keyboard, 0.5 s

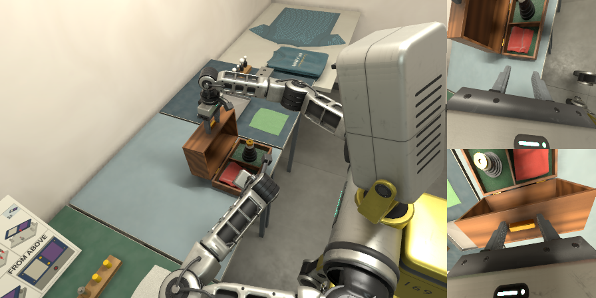R -86 698 780, -3 100 2, -45 0 -89, 62. L 27 715 499, -17 79 59, 79 47 -40, 44. Base. Camera 910, -5 73 68, 100 6 0

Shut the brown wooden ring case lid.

R> a1 r2 x8
